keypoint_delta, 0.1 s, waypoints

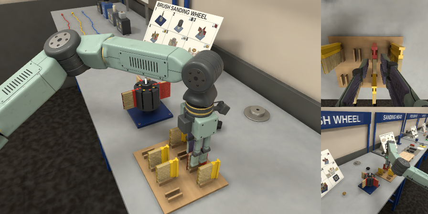R 80 473 426, 0 100 0, 43 0 -90, 28. Base. Camera 1396, -1 60 80, 100 2 0

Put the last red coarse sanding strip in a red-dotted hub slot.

R500509500500501498501500499 B499500500
